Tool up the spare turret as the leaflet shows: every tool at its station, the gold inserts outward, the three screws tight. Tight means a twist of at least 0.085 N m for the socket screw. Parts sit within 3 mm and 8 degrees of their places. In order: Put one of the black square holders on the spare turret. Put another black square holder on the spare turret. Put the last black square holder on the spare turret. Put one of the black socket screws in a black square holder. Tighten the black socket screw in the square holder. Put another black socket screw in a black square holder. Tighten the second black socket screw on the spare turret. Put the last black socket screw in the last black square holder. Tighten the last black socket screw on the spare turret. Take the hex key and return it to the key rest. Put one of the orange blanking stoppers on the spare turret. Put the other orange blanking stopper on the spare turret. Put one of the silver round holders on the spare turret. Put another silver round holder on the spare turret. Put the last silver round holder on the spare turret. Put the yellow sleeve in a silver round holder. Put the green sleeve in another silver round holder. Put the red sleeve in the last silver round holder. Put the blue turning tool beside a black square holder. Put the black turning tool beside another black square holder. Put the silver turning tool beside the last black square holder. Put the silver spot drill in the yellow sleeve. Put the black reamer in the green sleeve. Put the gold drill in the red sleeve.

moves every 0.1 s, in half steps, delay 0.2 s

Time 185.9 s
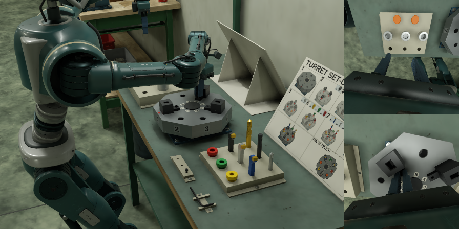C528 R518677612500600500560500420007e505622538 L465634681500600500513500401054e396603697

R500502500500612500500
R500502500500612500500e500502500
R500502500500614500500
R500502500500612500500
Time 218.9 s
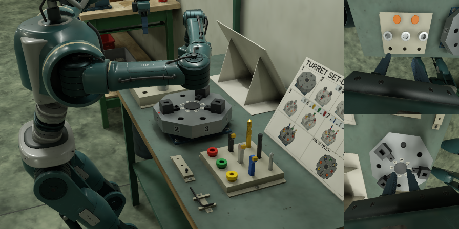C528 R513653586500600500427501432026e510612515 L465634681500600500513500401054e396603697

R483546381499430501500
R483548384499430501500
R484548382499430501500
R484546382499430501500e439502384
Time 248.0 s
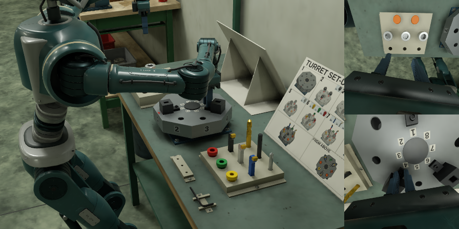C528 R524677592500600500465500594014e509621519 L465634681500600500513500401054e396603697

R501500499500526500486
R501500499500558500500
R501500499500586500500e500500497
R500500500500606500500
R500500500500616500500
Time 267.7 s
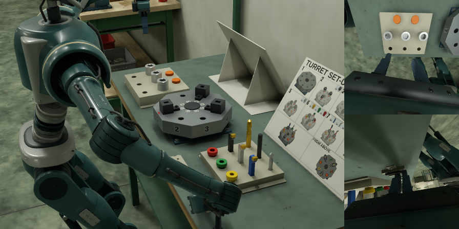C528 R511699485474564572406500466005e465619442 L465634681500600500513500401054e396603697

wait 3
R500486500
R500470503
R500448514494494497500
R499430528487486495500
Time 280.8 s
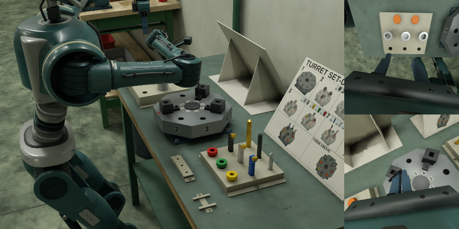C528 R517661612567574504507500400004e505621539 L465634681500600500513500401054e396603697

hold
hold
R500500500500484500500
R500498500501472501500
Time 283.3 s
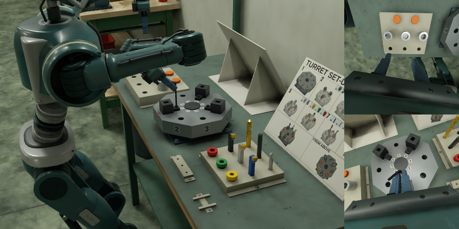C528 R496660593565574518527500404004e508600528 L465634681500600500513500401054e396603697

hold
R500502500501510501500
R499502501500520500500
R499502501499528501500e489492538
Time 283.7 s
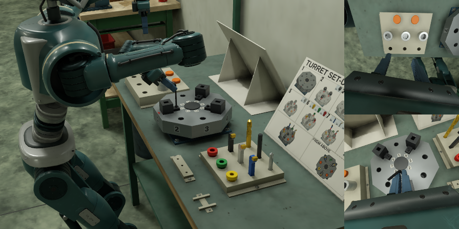C528 R496661593565574518527500404004e508601529 L465634681500600500513500401054e396603697

R500502500500532503500e484474541
R500504500501536501500e482474542
R500504500500538500500e481480543
R500504500499538501500e478482543
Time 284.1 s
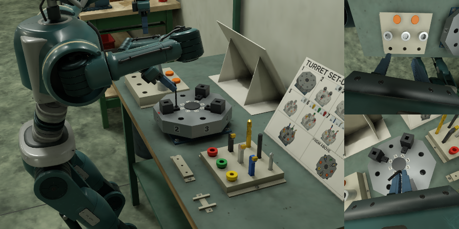C528 R495661593567574506509500400004e506599536 L465634681500600500513500401054e396603697

R500504500500534503500e479480533
R500500500500490500500e507504487
Re515518478
hold
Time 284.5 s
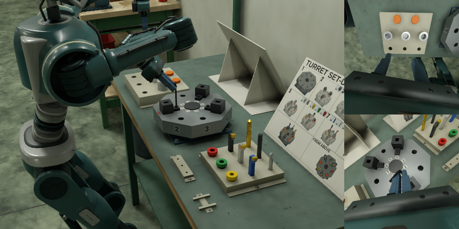C528 R495661593567573488483500401004e501594544 L465634681500600500513500401054e396603697

hold
hold
R500500500500484500500
R500498500501472501500
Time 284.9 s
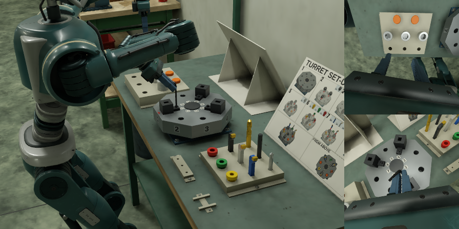C528 R495661593568573495493500400004e503596541 L465634681500600500513500401054e396603697

R501486499501478501500
R500472494500494503500
R503456475498508510500
R508448448498516518500e504452435
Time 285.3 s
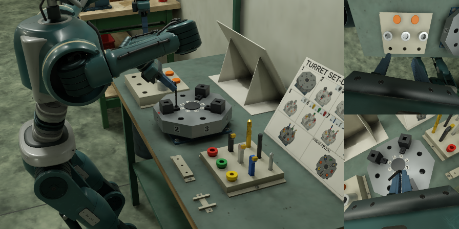C528 R496660593568574505507500400004e504594537 L465634681500600500513500401054e396603697

R512462411501528533500e508454396
R511484384503536544500e510484360
R511508376506540547500
R511520373510542548500
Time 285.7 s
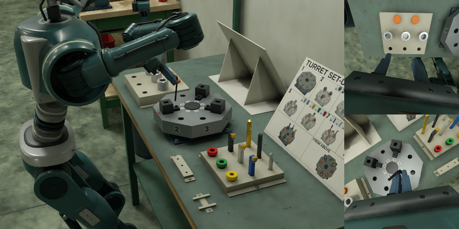C528 R497651582557582497495500400004e506587522 L465634681500600500513500401054e396603697

R510530374513542548500
R510534380516540546500
R511536381519540543500
R513536383522540543500
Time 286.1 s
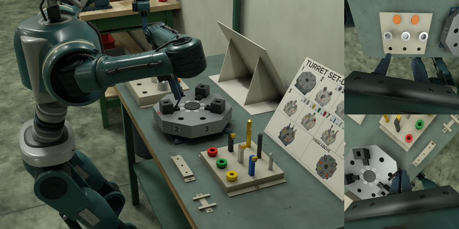C528 R499654555522597493465501406004e504595486 L465634681500600500513500401054e396603697

R514536387525538540500
R515538391527538537500
R517540393530540535500
R519544396532538530500
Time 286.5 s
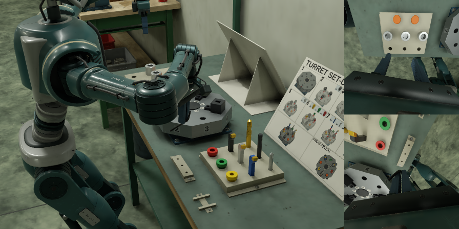C528 R502662530490599508440500420004e485607454 L465634681500600500513500401054e396603697

R521548397533538526500
R521552400535536525500
R519560404535534522500
R520568411534532518500
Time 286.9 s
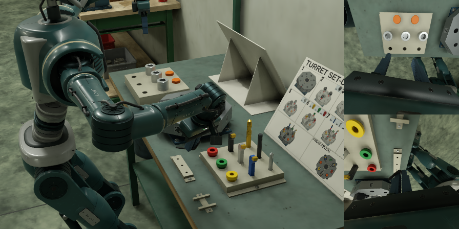C528 R506671507473589537419500441004e463612440 L465634681500600500513500401054e396603697

R519574430527526513500
R515574449518518507500
R508560473510510504500
R502540490
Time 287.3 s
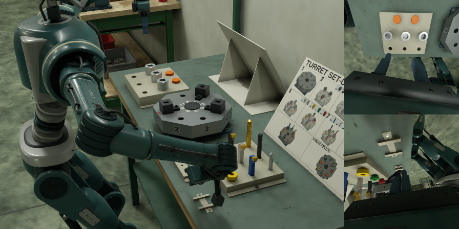C528 R510686489473572564408499462004e459612439 L465634681500600500513500401054e396603697

R500520497
hold
hold
hold
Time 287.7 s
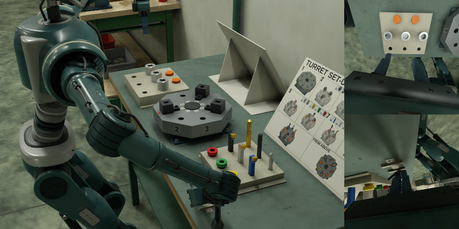C528 R511695485475569568406499466004e464614441 L465634681500600500513500401054e396603697

R500506503501500499500
R500512503
R499512501
R499508501500500500514
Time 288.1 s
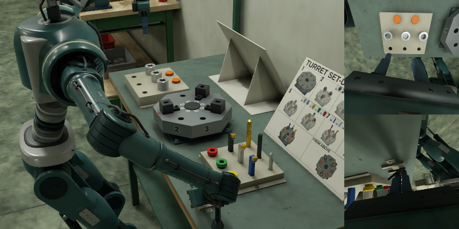C528 R511696485475569568406500466004e464614441 L465634681500600500513500401054e396603697

R500504500500500500510
hold
R500500500
hold
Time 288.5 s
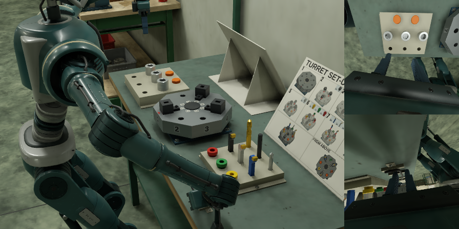C528 R511698485475569568406500466014e465615442 L465634681500600500513500401054e396603697

hold
R500486500 L507506499500512500500
R501470501499500499536 L514514497500528500500
R507446507492498497500 L523526495500548500500
R517430515483494494500 L531534492500564500500
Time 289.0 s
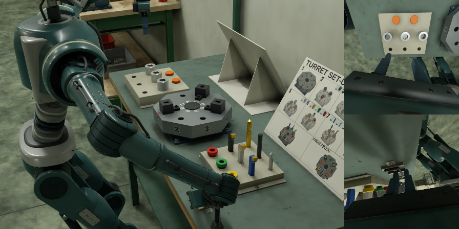C528 R511696485475569568406500466014e465614441 L466635681500600500506500400054e396603697

R536424529468488487500 L536540491500572500500
R554426542454484481500 L536542491500572500500
R568432551443480475500 L534542492500572500500
R572442553441480470500e576488536 L536544494501574499500e527504494
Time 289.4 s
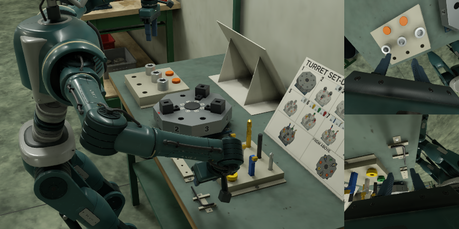C528 R517681490477582553408500460047e460612440 L473642679500600500460500408054e401605696

R568454548447482470500e575484544 L536544494501574499500
R558464541455484474500e568482545 L534546492500572500500
R542478529468488481500e552488537 L533548491500572500500
R526486519481492485500e529486525 L534550492500572500500
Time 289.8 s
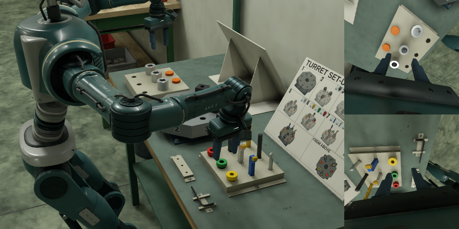C528 R531669500492599513415500447050e475610447 L481652677500600500418500443054e408606696

R511494509490496493500e511492509 L534554492501574499500
L536560491500574497500
L536570491499572499500
L534582492500568500500
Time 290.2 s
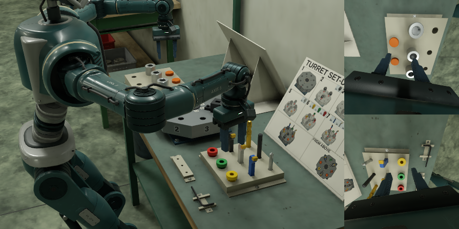C528 R536666504500600499418500443050e482607452 L488663676500600500400500494054e414610694

L527586494501554499500e530524488
L518582496501536499500
L509564497500518500500
L501540499
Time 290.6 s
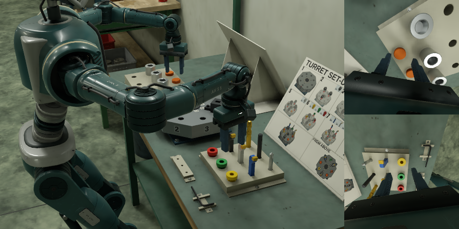C528 R536666504500600500418500443050e482607452 L495681674500600500408500538054e422616692

L500518500
hold
hold
hold
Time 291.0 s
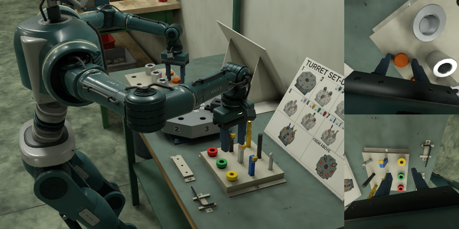C528 R536666504500600500418500443050e482607452 L495689674500600500410500543054e424620690

hold
hold
hold
L501498501
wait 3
L501502501500502500473
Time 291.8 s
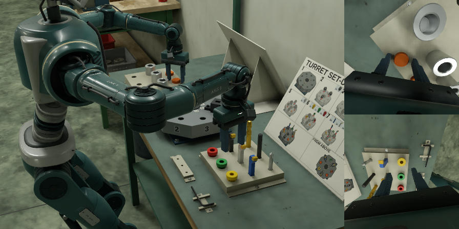C528 R536666504500600500418500443050e482607452 L495688674500600500410500543054e423620691

hold
L501502501
hold
hold
hold
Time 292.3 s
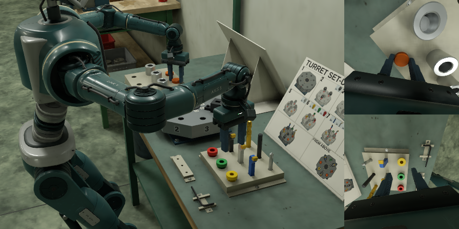C528 R536666504500600500418500443050e482607452 L496689674500600500410500544038e424620690

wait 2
L500488500
L500472500
L500452494
L502440482
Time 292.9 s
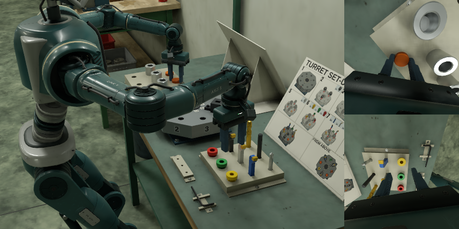C528 R536666504500600500418500443050e482607452 L496688674500600500410500543037e424620690

L503432451
L503436419
L504448397e537476484
L505462387
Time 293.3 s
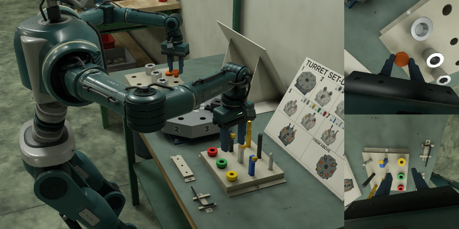C528 R536666504500600500418500443050e482607452 L496676669500600500410500543037e424615691

L504472380
L504478380
L504482383
L504484380e565492452
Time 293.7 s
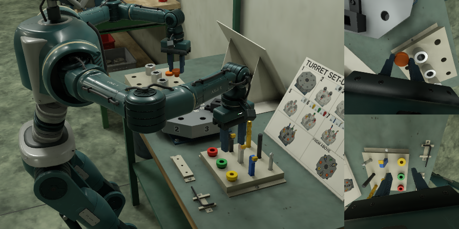C528 R536666504500600500418500443050e482608452 L497667645500600500410500543037e434612686

L504488380e565490443
L504494380e562494438
L504498380e562498429
L506500381e558498422
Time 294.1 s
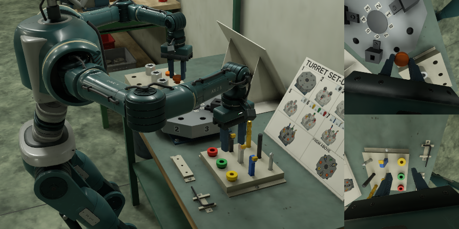C528 R536666504500600500418500443050e482607452 L498663620500600500410500543037e447610675

L504508380e554504418
L504518383e550508411
L505532401
L503544425
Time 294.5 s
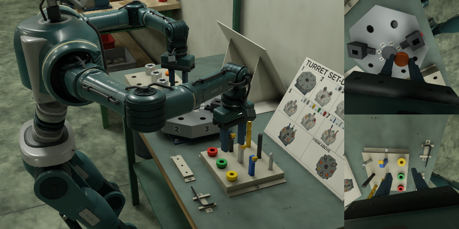C528 R536666504500600500418500443050e482607452 L499664593500600500410499543037e461610658

L502544456
L503532483
L502518496
L500506500
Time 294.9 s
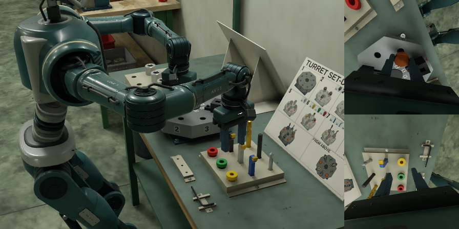C528 R536666504500600500418500443050e482607452 L500672576499600500410499543037e467614644

hold
hold
L500508500
L501518499
L501524499
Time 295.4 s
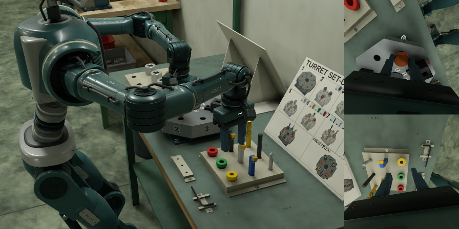C528 R536666504500600500418500443050e482607452 L500674576500600500410500543037e467616644

L500524500
L500522500
L500518500
L500510500
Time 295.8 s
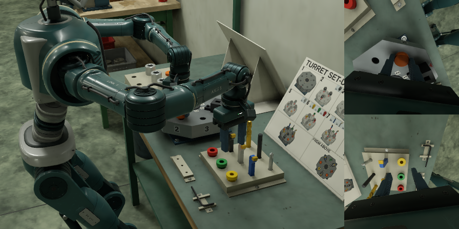C528 R536666504500600500418500443050e482607452 L500678576500600500410500543037e467618643

hold
hold
L500504500500500500514
L500502500
hold
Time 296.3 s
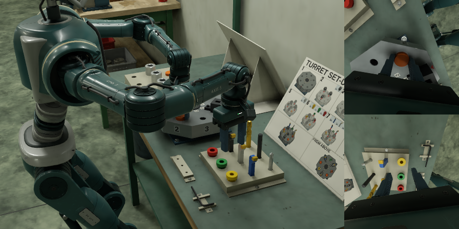C528 R536666504500600500418500443050e482607452 L500680576500600500410500543037e467619643

hold
L499498501
hold
hold
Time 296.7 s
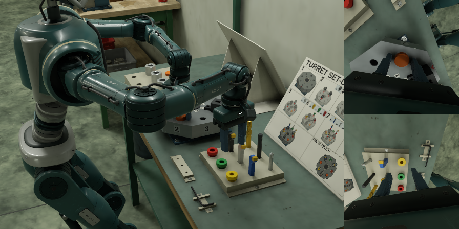C528 R536666504500600500418500443050e482607452 L500681576500600500410500543051e467619643

hold
L500484500
L500466503500500500504
L500442520
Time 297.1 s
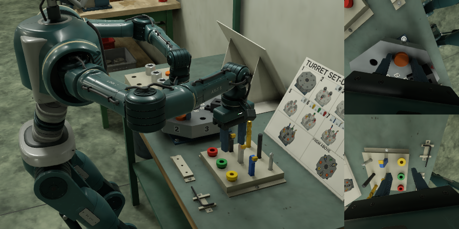C528 R536666504500600500418500443050e482607452 L500680576500600500410500543051e467619643

Re500502500 L496428542e488456539
L493432579
L489446610
L487466626
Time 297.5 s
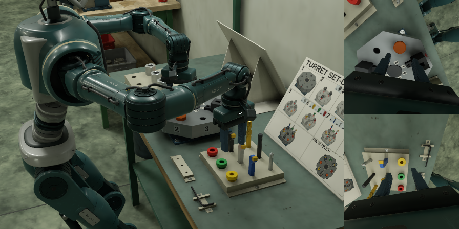C528 R536666504500600500418500443050e482607452 L499667582500600500410500544055e466613648

L487480631
L489490630e429496587
L487496631e425496580
Re501502501 L487502628e423500570
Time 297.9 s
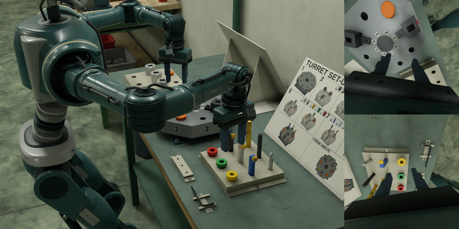C528 R536666504500600500418500443050e482608452 L497660610500600500410500543055e454610668

L487506628e421500562
L487510628
L489510627
L489518627
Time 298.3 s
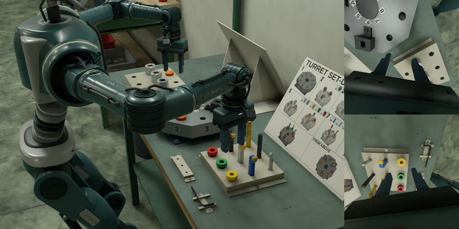C528 R536667504500600500418500443050e482608452 L494661638500600500410500543055e437609684

L490522628
L489526624e444504523
L489532624
L487546620
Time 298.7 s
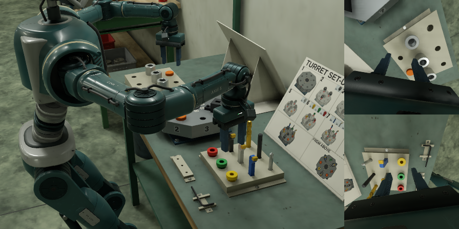C528 R536666504500600500418500443050e482608452 L491665665500600499410500543055e422612691

L486560613
L491574586
L496582556
L499568525
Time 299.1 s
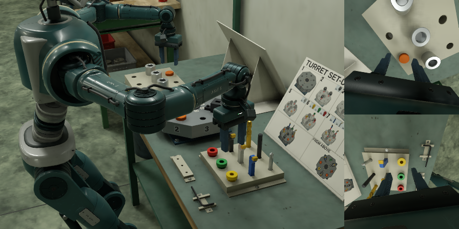C528 R536666504500600500418500443050e482608452 L488676690500600499410500543055e414614694

L500544506
L501520499
hold
hold
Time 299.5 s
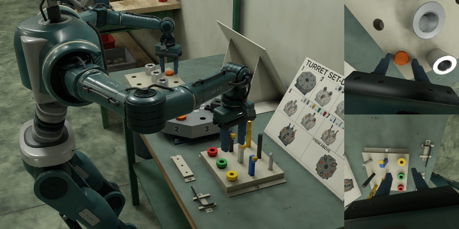C528 R536666504500600500418500443050e482608452 L488688696500600500410500543055e414620694

hold
L500498500501500499472
L500500497
hold
hold
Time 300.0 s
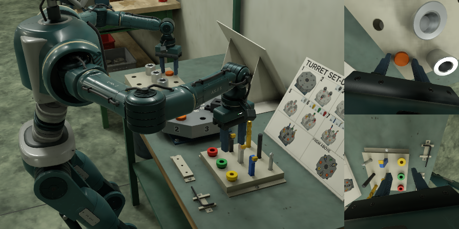C528 R536666504500600500418500443050e482608452 L488688695500600501410500543049e414620694

hold
hold
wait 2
L500488500e499488501
L501472499
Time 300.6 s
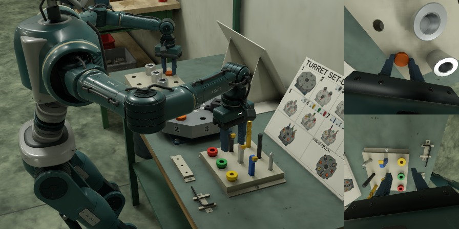C528 R536666504500600500418500443050e482608452 L488689695500600501410500543037e414620694

R500500500 L502452493
L502438482499504501500
L510432452499516501500
L516438421500526500500
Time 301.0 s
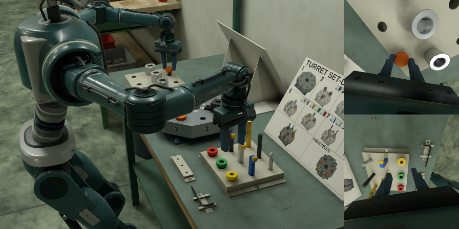C528 R536666504500600500418500443050e482608452 L488681694500600501410500544037e414617694

L519452399500532500500
L521464389500534500500e543484487
L523476382500536500500e551484481
L523482379499536501500
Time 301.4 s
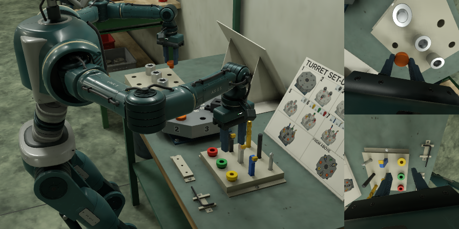C528 R536666504500600500418500443050e482608452 L492669676501600500421500561037e417614693

L523488379499536501500
L523494379500538500500
L523502382500538500500
L522510385500536500500e569500453
